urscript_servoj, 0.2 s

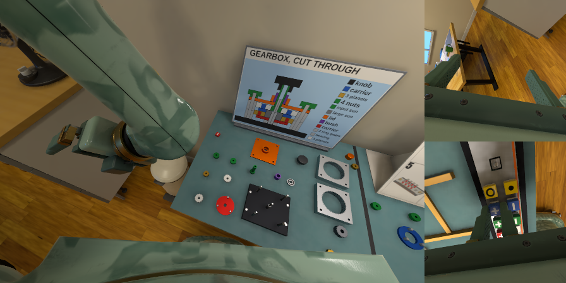R joints 83 121 -120 74 -80 59 34, 50 -733 812, 2 0 -100, -95 32 -2, 17. L joints 152 -1 -134 138 156 -105 139, 291 242 1047, 3 85 -53, 20 -52 -83, 110. Torso joints 288. Base. Camera 157 3 1312, 56 3 -83, 5 -100 0
servoj([1.4497, 2.1037, -2.0964, 1.2957, -1.3978, 1.0346, 0.6000]) # right
rq_move(215) # right
servoj([2.6539, -0.0101, -2.3416, 2.4056, 2.7292, -1.8322, 2.4325]) # left
rq_move(0) # left
set_torso([0.288])
set_base([0.000, 0.000, 0.0000])

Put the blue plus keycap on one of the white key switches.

servoj([1.4614, 2.0971, -2.1140, 1.2847, -1.3905, 1.0283, 0.5939]) # right
rq_move(255) # right
servoj([2.6541, -0.0113, -2.3409, 2.4046, 2.7306, -1.8326, 2.4323]) # left
set_base([0.000, 0.000, 0.0001])
